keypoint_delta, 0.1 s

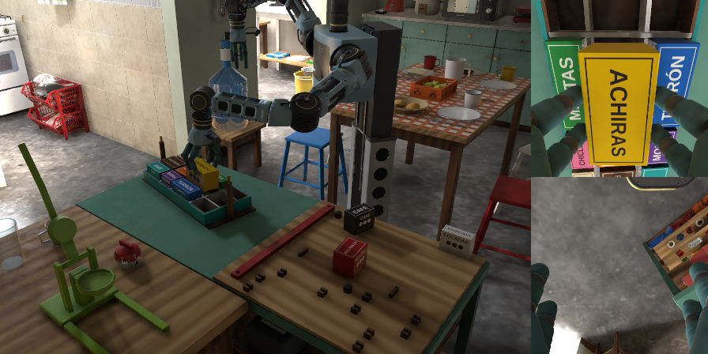R -118 474 1994, 0 100 0, 18 0 -98, 112, tips 19 -66 131, 19 66 131, -19 66 131, -19 -66 131. L -216 661 1400, -9 100 -1, -77 -8 -63, 50, tips 19 32 130, 19 -34 131, -19 -34 131, -19 33 131. Base. Camera 779, -1 45 89, 100 2 0

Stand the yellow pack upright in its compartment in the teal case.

R500500500500500500500500500 L499503499513501508489499489t500486497i500524494m500523494r500477494 B500500500
